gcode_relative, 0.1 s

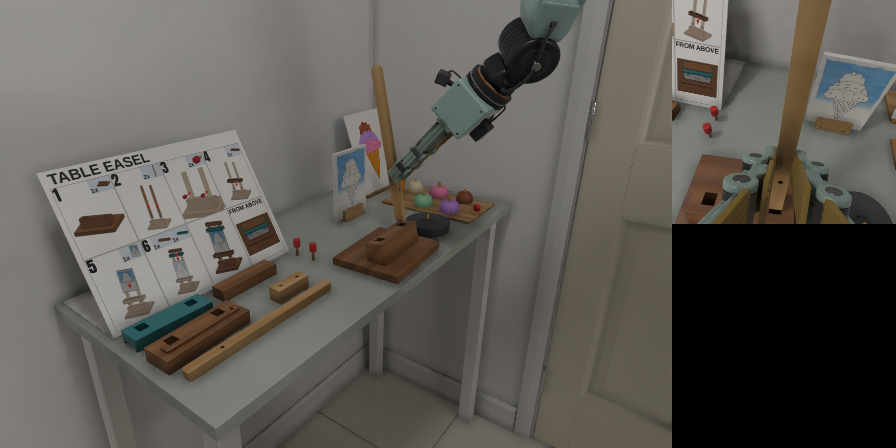R 777 -339 190, 68 5 -73, 7 -100 0, 17. Camera 254 526 486, 59 -71 -39, -78 -63 -2

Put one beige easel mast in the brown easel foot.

G91 G1 X-0.7 Y-0.4 Z-3.1 A0.0 B0.0 C0.0 S0.0
